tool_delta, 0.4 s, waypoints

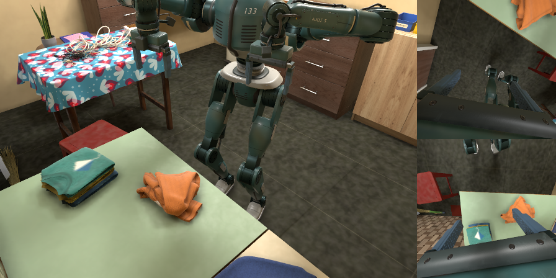R -180 416 911, 0 100 0, 84 0 -54, 110. L 173 427 822, 0 100 0, -84 0 54, 110. Base. Camera 738, 0 61 79, 100 1 0

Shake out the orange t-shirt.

R500500499 L500500499 B512509493
